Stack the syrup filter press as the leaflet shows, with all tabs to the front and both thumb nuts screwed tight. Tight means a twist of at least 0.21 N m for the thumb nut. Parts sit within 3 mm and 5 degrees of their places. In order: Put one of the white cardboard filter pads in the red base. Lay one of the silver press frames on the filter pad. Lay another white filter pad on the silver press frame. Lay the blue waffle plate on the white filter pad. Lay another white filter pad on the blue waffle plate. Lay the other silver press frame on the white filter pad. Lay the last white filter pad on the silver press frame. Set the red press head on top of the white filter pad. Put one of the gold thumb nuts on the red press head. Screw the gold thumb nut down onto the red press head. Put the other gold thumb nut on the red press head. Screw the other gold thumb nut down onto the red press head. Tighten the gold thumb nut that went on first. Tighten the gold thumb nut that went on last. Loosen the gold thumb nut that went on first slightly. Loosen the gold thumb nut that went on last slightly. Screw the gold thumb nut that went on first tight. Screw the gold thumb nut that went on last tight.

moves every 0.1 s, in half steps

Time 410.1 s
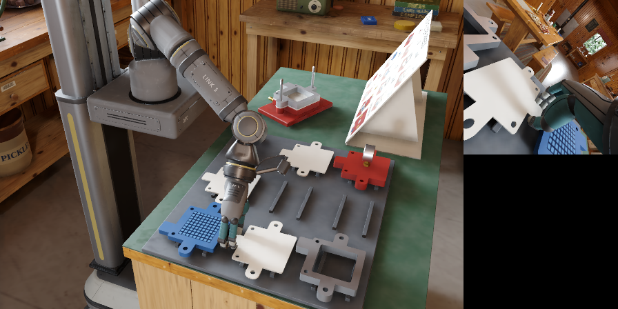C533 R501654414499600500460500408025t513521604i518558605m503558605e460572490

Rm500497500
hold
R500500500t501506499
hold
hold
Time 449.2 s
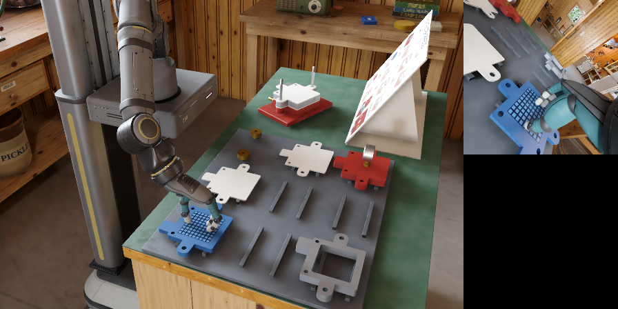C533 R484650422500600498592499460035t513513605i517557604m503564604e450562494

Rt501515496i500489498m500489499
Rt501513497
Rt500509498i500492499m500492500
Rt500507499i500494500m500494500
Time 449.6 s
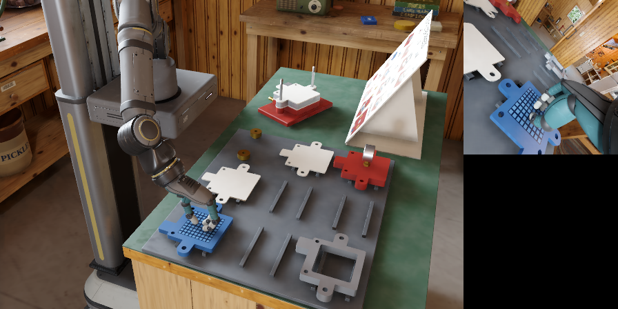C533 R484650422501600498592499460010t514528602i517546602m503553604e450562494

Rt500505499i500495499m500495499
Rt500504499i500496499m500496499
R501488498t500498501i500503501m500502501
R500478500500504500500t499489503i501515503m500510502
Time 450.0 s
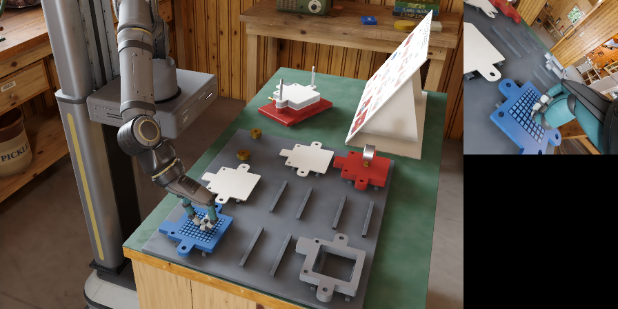C533 R484650422501600498592498460001t514532601i517543602m503549603e449562494

R497476501498512504500t499483503i501522503m500516502
R492484503498524505500t499484502
R490490502496534509500
R488494501495542511500m500503500
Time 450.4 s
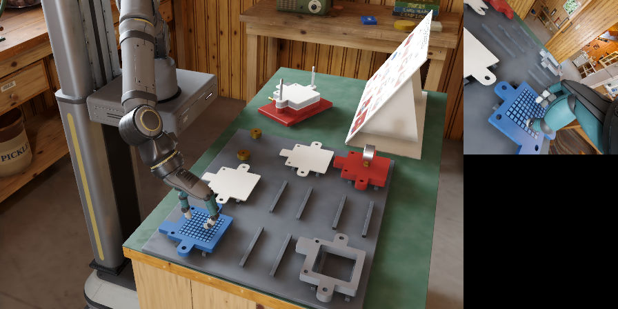C533 R483647422498600497587500450036t513515604i518564605m503564605e450558497

R488494501495544511500
R487496501494546513500
R487496501494546513500
R487498501494546513500
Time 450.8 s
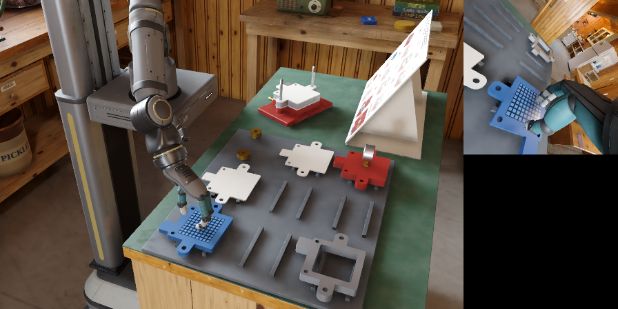C533 R481647422490599496570504429039t512513604i518565605m503565605e455553502

R486498503494544513500
R486498503494544513500
R486498503494544513500
R487498501494546513500
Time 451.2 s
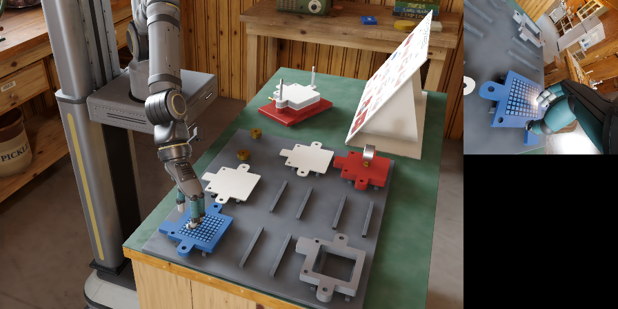C533 R478646422483599496551506414039t512513604i518565605m503565605e463552507

R485498500494546513500
R486498498493546512500
R486498498493546512500
R486498498494546513500
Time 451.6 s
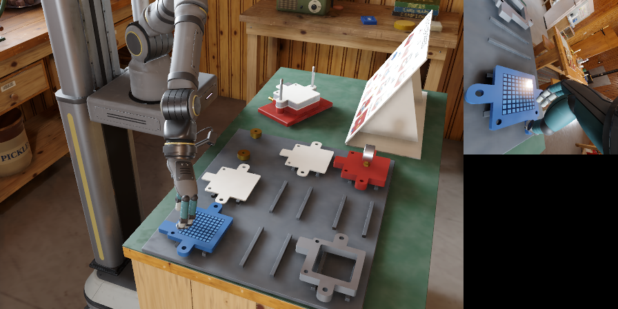C533 R475646422475597499523505403039t512513604i518565605m503565605e479556512

R487496499494546513500
R487496499494544513500e590584533
R486496498494544513500
R486498498494544513500
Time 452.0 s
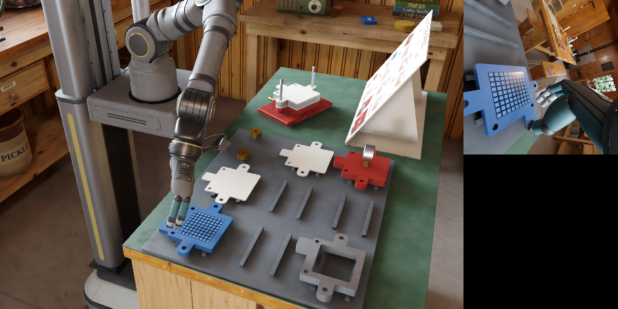C533 R472646422469595504496503400039t512513604i518565605m503565605e494569518

R486502498494546513500
R486506498494546513500
R487508499494542513500
R487508499495536511500
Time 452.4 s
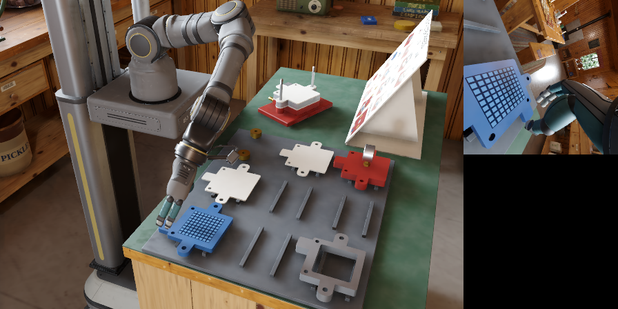C533 R469646421464593510469498405039t512513604i518565605m503565605e501583519

R489508500497528507500
R491506500498520505500
R494504499498512504500
hold
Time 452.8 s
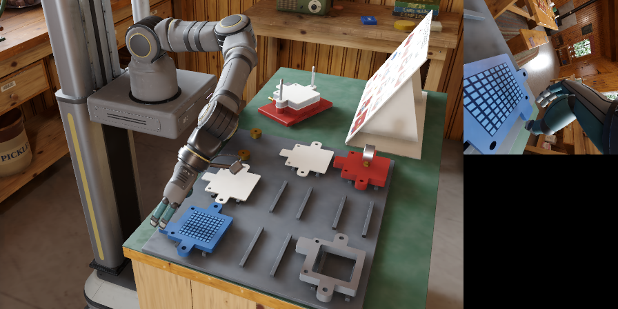C533 R468647421462592514457495410039t512513604i518565605m503565605e502590518

hold
hold
R500502500
R499508497
R499514497
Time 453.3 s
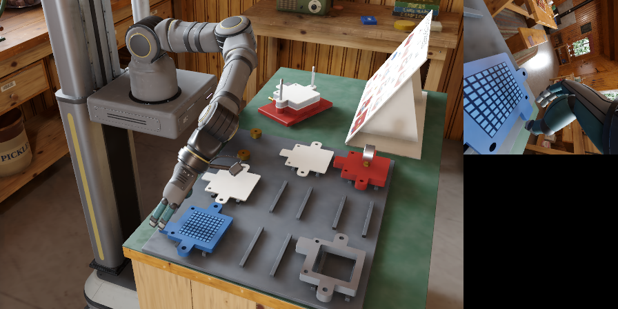C533 R468648421462591514456495410039t512513604i518565605m503565605e502590518

R499518497
R498518499
R500518500
R500516500
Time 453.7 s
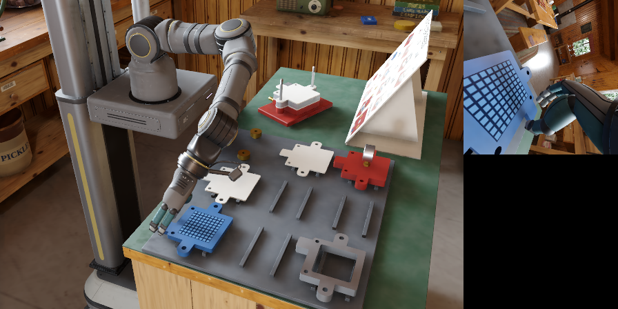C533 R467651421462591514456495410039t512513604i518565605m503565605e502592517

R502512501
hold
hold
hold
R503500499
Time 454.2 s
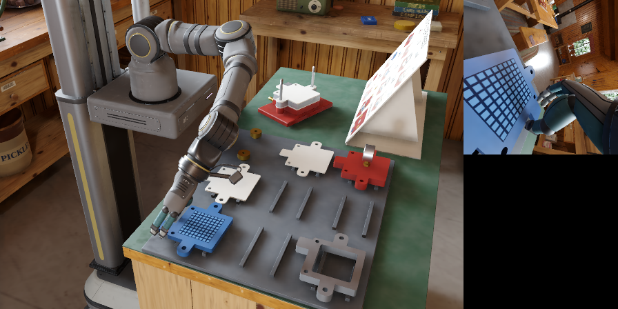C533 R467653421462591514456495410039t512513604i518565605m503565605e502593517

R503502499
R503502499
hold
hold
Rt500503500i500497500m500497500
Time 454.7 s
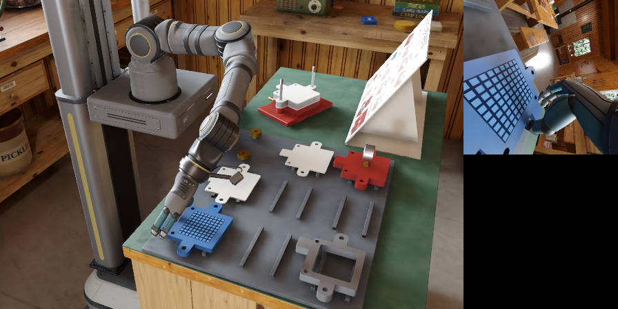C533 R468653421462591514456495410039t512513604i518565605m503565605e502593517

Rt500505500i500495500m500495500
Rt500505500
Rt500505500i500495500m500495500
Rt500504500i499500500m500495500
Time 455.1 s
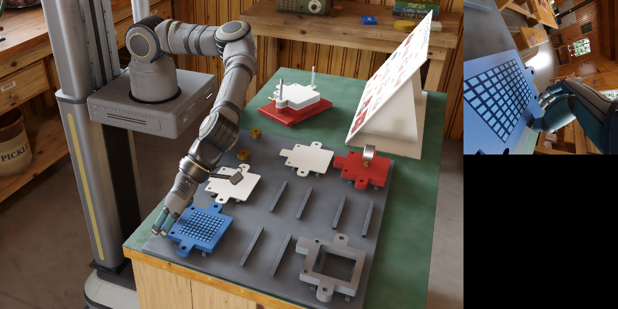C533 R468653421462591514456495410028t513518604i518560605m503559605e502593517

Rt500504500i500501500m500495500
Rt500504500m500498500
Ri500496499
Rt501509498i500492499m500497499
Rt501515496i499489498m500494498
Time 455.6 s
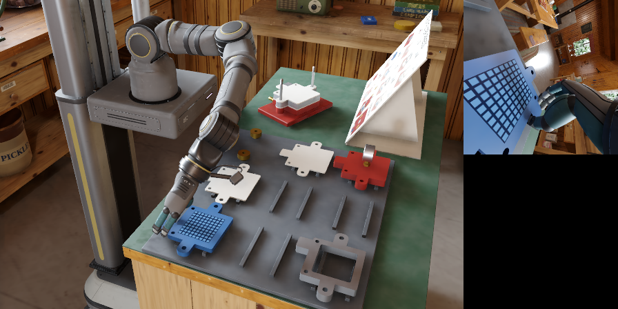C533 R468653421462591514456495410024t513521605i518558605m503558606e502593517

Rm500494497
Rt501516495i500491498m500492497
Ri500491498
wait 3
Rt502523492i500486496m501490497
Rt503528489i500483494m501488496
hold
Rt503529489i499483494
hold
hold
R500496500
R500490500
R503486499
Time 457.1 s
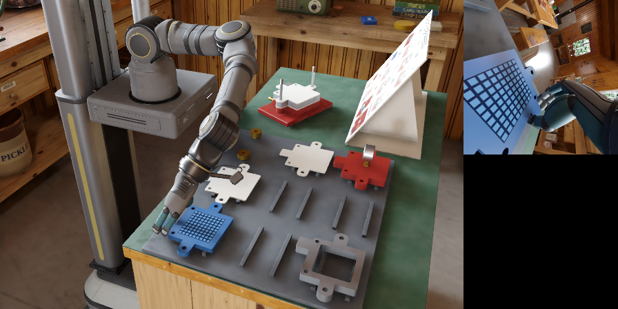C533 R468652421462591514456495410022t513522604i518556605m504557605e502593517

R503482499
R501484498
R501486498
hold
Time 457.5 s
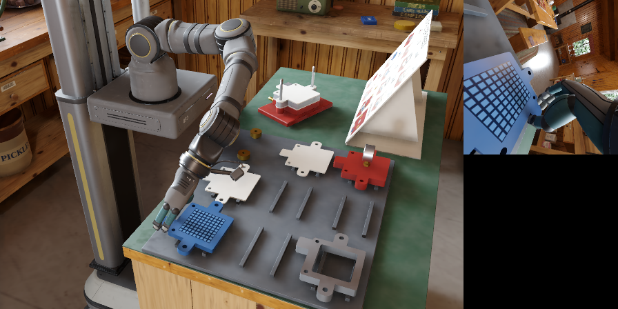C533 R468650421462591514456495410022t513522604i518556605m504557605e502591517

hold
Rt502526490i499485495m500489496
Rt502520493i499489497m500491497
hold
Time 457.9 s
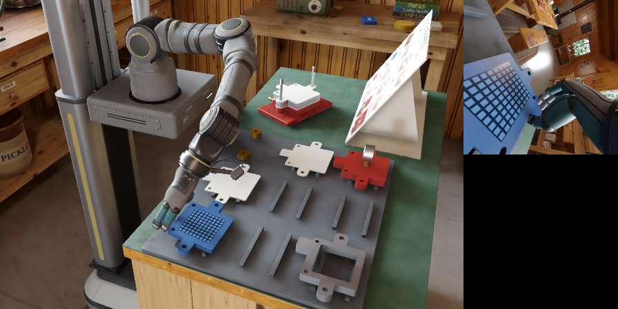C533 R468650421462591514456495410022t513521604i517556605m504557605e502591517

hold
R500498500499500497500
R499496502498500495500
R499496502496500489500
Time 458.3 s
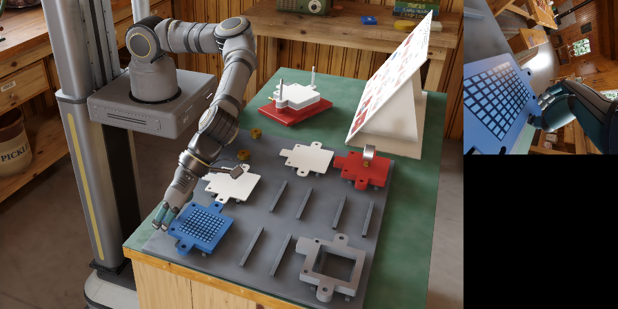C533 R468649421463592513456495410022t513521604i517557605m504557605e502591517

R499496502496500489500
R500494500495500487500
R497494501494500489500
R498494499496500489500t501522493i500487496
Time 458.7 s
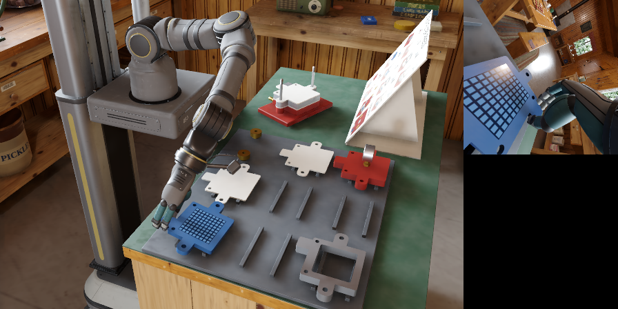C533 R468649421469595510456495410022t513521604i517557605m504557605e502587518

R497494501497502492500t501521493i500488496
Rt501523492i500486496m500490497
Rt501526491i500484495
R500498500499500497500t502529489i499483494m500489496
